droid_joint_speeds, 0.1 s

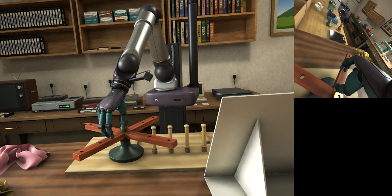R joints 2 37 2 90 -30 19 40, 667 -16 121, 0 0 -100, 97 -25 0, 46, tips 16 13 124, 23 74 125, 6 74 125, -10 40 66, -22 39 59. Torso joints 726. Base. Camera 1226 305 348, -92 -34 -19, -33 94 -7

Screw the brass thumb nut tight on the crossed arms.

[0.00, 0.00, 0.00, 0.00, 0.00, 0.00, 0.00, 0.56, 0.002, 0.017, 0.000, 0.000, 0.000, 0.000, 0.000, 0.000, 0.000, 0.000, 0.000, 0.000, 0.000, 0.000, 0.000, 0.000, 0.000, 0.000, 0.00]
